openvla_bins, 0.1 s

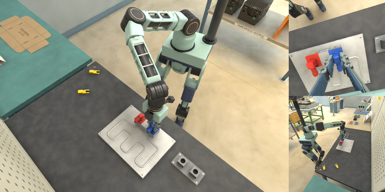R 44 144 957, -1 58 81, 73 56 -39, 21. Base. Camera 955, 0 -57 -82

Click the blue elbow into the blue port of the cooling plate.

128 129 130 128 128 128 0 128 128 128
